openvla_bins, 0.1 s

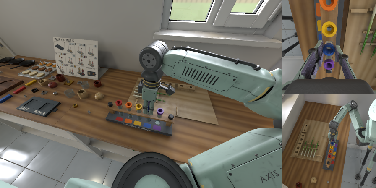R 38 64 453, 0 71 71, 25 -68 69, 30. Base. Camera 499, 0 -71 -71

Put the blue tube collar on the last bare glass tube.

128 128 128 128 128 128 88 128 128 128
